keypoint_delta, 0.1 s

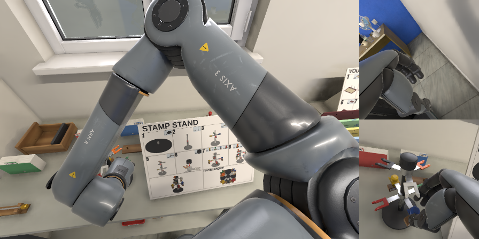R -215 497 213, -37 92 9, 24 0 97, 27, tips 17 25 124, 25 68 124, 6 68 125, -13 40 66. L -549 362 -16, 0 100 0, -8 0 100, 42, tips 16 -18 123, 26 -76 124, 6 -76 124, -13 -40 67. Base. Camera 624, 0 72 70, 100 0 0

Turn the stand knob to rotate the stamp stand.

R507491494t500500500i500500500m500500500r500500499 L500500500501500496500500505t500500500i500499500m500500500r500500500 B500500500
